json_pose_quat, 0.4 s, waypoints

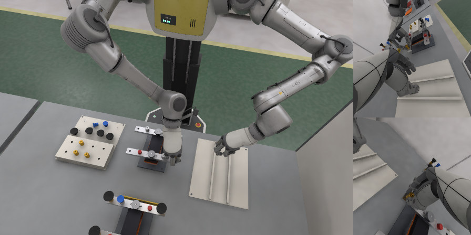R 604 96 108, 0 -2 -100, 98 21 0, 9, tips 16 36 134, 26 61 135, 7 62 136, -11 46 60. L 540 295 134, 0 0 -100, -37 93 0, 40, tips 14 -23 134, 26 -79 135, 7 -79 135, -11 -43 71. Base. Camera 968 138 860, -59 -8 -80, -20 98 5
{"right": {"position": [0.604, 0.096, 0.108], "rotation": [0.007, 0.629, 0.778, -0.005], "gripper": 0.009, "thumb": [0.016, 0.036, 0.134], "index": [0.026, 0.061, 0.135], "middle": [0.007, 0.062, 0.136], "ring": [-0.011, 0.046, 0.060]}, "left": {"position": [0.540, 0.295, 0.134], "rotation": [0.001, -0.191, 0.982, 0.000], "gripper": 0.040, "thumb": [0.014, -0.023, 0.134], "index": [0.026, -0.079, 0.135], "middle": [0.007, -0.079, 0.135], "ring": [-0.011, -0.043, 0.071]}, "base": [0.000, 0.000, 0.000]}

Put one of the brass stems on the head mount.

{"right": {"position": [0.605, 0.095, 0.103], "rotation": [0.010, 0.629, 0.778, -0.008], "gripper": 0.000, "thumb": [0.017, 0.052, 0.129], "index": [0.024, 0.053, 0.132], "middle": [0.007, 0.053, 0.132], "ring": [-0.011, 0.046, 0.061]}, "left": {"position": [0.540, 0.296, 0.134]}}
